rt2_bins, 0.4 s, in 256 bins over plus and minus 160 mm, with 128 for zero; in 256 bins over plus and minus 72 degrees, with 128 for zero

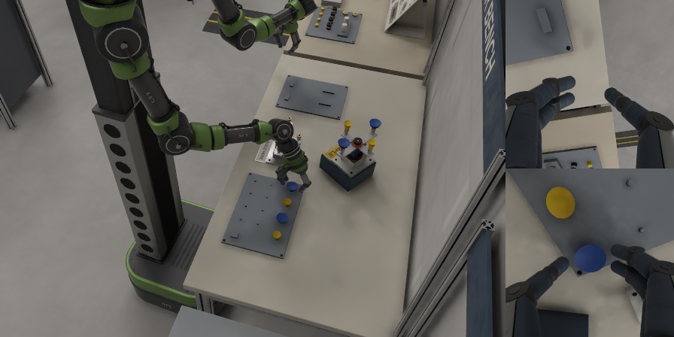R 474 23 42, 0 0 -100, -96 28 0, 51, tips 0 -35 145, 12 34 146, -12 34 146. L 233 668 121, -1 0 -100, -98 22 1, 36, tips 0 27 145, 12 -26 147, -12 -26 146. Base. Camera 709 -1020 1374, -22 61 -76, 94 35 1

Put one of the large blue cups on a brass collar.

0 128 127 125 128 128 128 151 128 128 128 128 128 128 128 128 128 128 128 128 128 128 128 183 128 128 128 128 128 128 128 128 128 128 128 128
